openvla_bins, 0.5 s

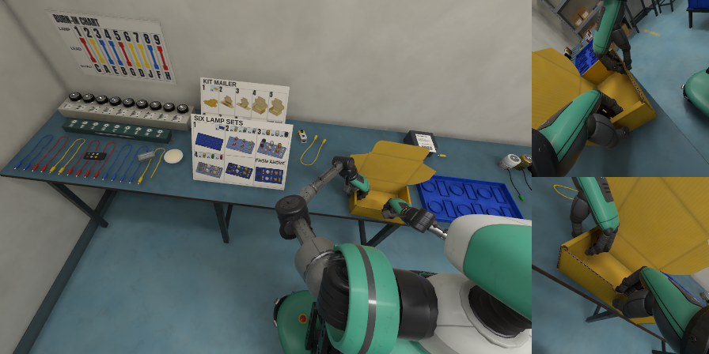R 499 158 1014, -4 54 84, 14 -83 54, 0, tips 17 42 124, 23 54 125, 3 53 125, -12 53 120, -27 51 108. L 385 86 1069, -4 58 82, -99 -16 6, 14, tips 15 -33 123, 21 -61 125, 4 -62 125, -12 -63 121, -27 -60 109. Base. Camera 1746, 5 -57 -82

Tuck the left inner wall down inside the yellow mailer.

128 128 128 128 128 128 1 127 128 128 128 128 128 128 127 127 128 128 128 128 128 128 128 128 128 128 128 128 0 129 123 124 128 132 126 128 131 127 128 131 127 128 129 128 128 128 128
